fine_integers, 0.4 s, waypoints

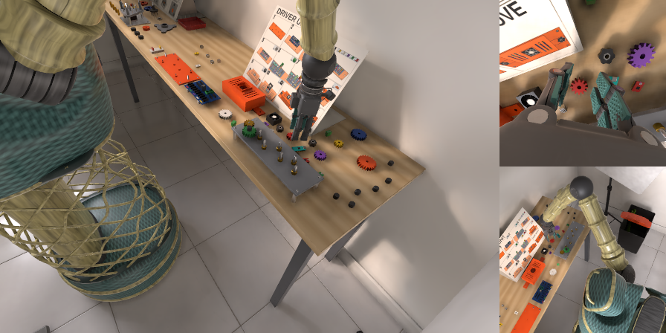R 657 -391 37, 0 0 -100, -59 -81 0, 43. Base. Camera 128 -789 568, 42 50 -75, 81 -58 7
65690,-39137,3712,29842,-9762,-68,4316,0,0,0

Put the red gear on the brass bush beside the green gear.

65594,-38941,2424,29834,-9781,-62,4315,3,2,2
